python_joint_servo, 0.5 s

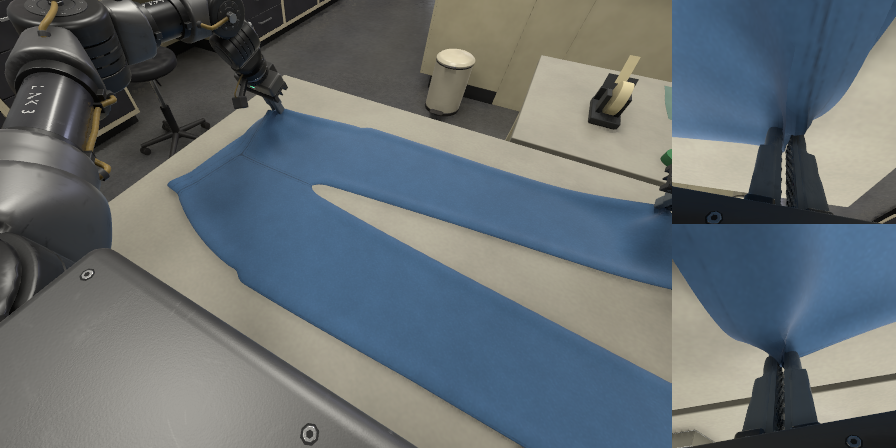R joints 100 25 -112 57 -58 3 124, 765 -308 59, 43 0 -90, -4 100 -1, 3. L joints 99 53 -105 64 -60 3 100, 676 538 47, 43 -1 -90, 5 100 2, 6. Torso joints 605. Base. Head 30 52. Camera 115 38 494, 53 31 -79, 50 -87 0
right.servo_j([1.753, 0.428, -1.958, 0.989, -1.020, 0.058, 2.158])
right.gripper.move(0.003)
left.servo_j([1.719, 0.928, -1.827, 1.117, -1.048, 0.055, 1.743])
left.gripper.move(0.006)
torso.move(0.605)
base.move(0.000, 0.000, 0.000)
head.move(0.523, 0.906)

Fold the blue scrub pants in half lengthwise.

right.servo_j([1.760, 0.422, -1.962, 0.985, -1.030, 0.061, 2.149])
right.gripper.move(0.002)
left.servo_j([1.722, 0.928, -1.826, 1.117, -1.052, 0.055, 1.743])
left.gripper.move(0.003)
